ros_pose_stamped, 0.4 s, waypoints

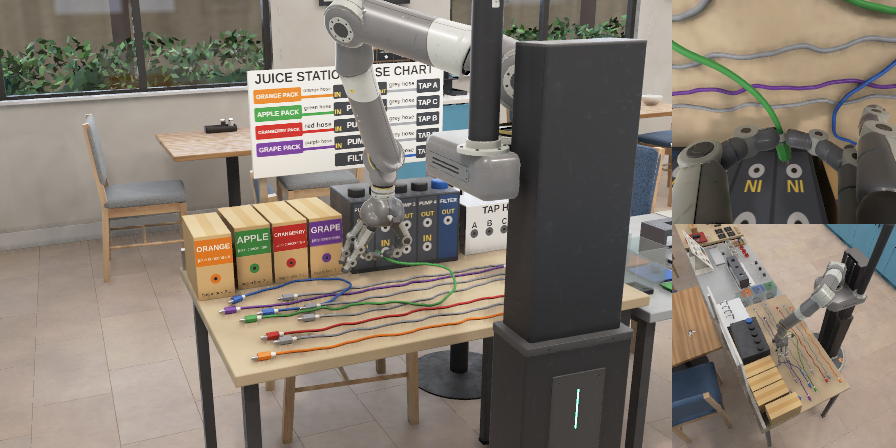R 513 132 869, 10 0 -100, 5 100 0, 6, tips 0 -17 157, 30 103 173, 0 12 160, -30 95 176. Base. Camera -1181 764 1508, 92 -28 -29, -30 -96 -2
pose: {position: {x: 0.5133, y: 0.1324, z: 0.8693}, orientation: {x: 0.027, y: 0.998, z: -0.001, w: 0.049}}
gripper: {position: 0.0055}
thumb: {thumb_x: 0.0000, thumb_y: -0.0172, thumb_z: 0.1574}
index: {index_x: 0.0303, index_y: 0.1034, index_z: 0.1732}
middle: {middle_x: 0.0000, middle_y: 0.0116, middle_z: 0.1597}
ring: {ring_x: -0.0303, ring_y: 0.0949, ring_z: 0.1764}
base: {forward: 0.0000, left: 0.0000, turn_left: 0.000}

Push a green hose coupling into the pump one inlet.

pose: {position: {x: 0.5363, y: 0.1391, z: 0.8502}, orientation: {x: 0.027, y: 0.998, z: 0.002, w: 0.051}}
gripper: {position: 0.0000}
thumb: {thumb_x: 0.0000, thumb_y: -0.0005, thumb_z: 0.1472}
index: {index_x: 0.0303, index_y: 0.1080, index_z: 0.1696}
middle: {middle_x: 0.0000, middle_y: -0.0141, middle_z: 0.1415}
ring: {ring_x: -0.0303, ring_y: 0.0948, ring_z: 0.1765}
base: {forward: 0.0000, left: 0.0000, turn_left: -0.001}
